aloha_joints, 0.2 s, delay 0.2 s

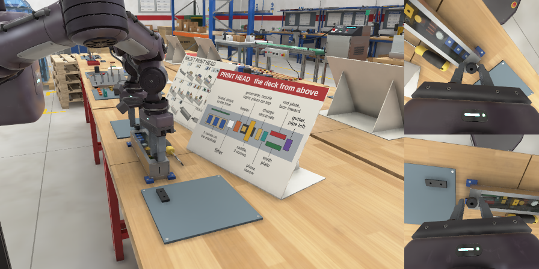R joints 114 46 -118 118 -73 10 147, 421 -190 977, 0 0 -100, -22 98 0, 35. L joints 125 22 -130 116 -54 19 -143, 416 96 977, 0 0 -100, -63 78 0, 35. Torso joints 755. Base. Camera 246 -1001 1329, 33 88 -34, 94 -35 0
[2.189, 0.386, -2.268, 2.030, -0.945, 0.327, -2.491, 0.32, 1.993, 0.798, -2.061, 2.055, -1.281, 0.171, 2.563, 0.31, 0.755, 0.000, 0.000, 0.000]

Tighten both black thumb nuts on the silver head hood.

[2.095, 0.450, -2.158, 2.012, -1.065, 0.284, -1.677, 0.32, 2.050, 0.781, -2.125, 2.060, -1.235, 0.197, 1.693, 0.31, 0.755, 0.000, 0.000, 0.000]
